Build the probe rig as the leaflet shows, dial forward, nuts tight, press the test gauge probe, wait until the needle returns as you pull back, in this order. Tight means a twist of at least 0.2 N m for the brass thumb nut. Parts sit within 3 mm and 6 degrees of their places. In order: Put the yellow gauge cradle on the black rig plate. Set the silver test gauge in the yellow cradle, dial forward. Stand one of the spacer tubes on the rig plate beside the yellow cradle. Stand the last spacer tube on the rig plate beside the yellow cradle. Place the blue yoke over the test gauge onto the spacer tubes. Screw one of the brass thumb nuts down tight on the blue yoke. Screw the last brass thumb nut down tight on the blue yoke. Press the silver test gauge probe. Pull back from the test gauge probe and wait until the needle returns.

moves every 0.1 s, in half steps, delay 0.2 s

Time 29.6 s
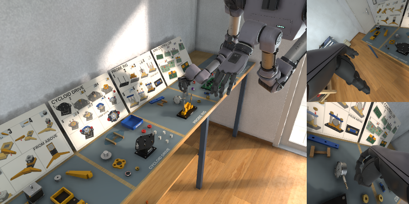C531 R538704618499600499473500596000t515540607i521549608m505545563r488543556l472540551e614632632 L560613460500600500577500563096t515512623i526395624m505394625r484394622l460398603e624627499

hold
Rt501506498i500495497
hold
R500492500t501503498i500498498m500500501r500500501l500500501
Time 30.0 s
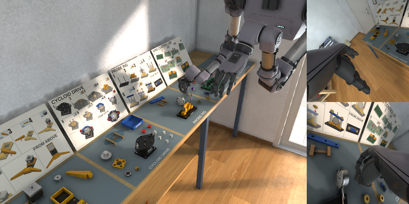C531 R539707618500600499473500596000t515540607i521548608m505545563r488543556l472540551e614633631 L560613460500600500577500563096t515512623i526395624m505394625r484394622l460398603e624627499

R500480500t501496500i501506500m500499505r500499505l500499504
R500458500t500490501i501514501m500498508r500497507l500500506
R500434500t500489503i501514502m500500506r500499506l501498507
R500422500t500492501m500500506r500499505
